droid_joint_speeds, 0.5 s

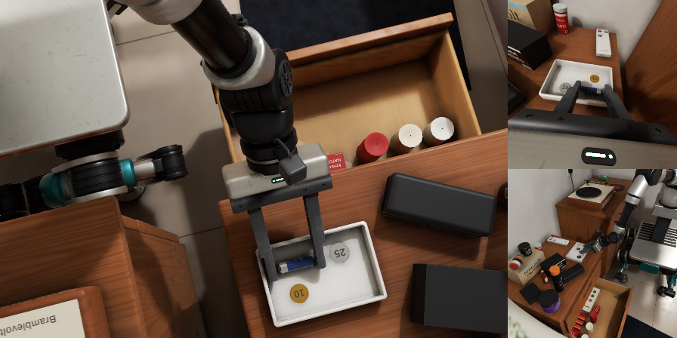R joints 28 68 -1 90 80 -43 153, 469 -464 561, 1 -79 -62, -100 -1 -1, 57. Torso joints 10. Camera 412 -449 1376, 4 15 -99, 97 -25 0

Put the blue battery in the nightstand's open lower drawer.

[0.00, -0.02, 0.00, 0.02, 0.01, 0.00, -0.01, 0.69, 0.000]
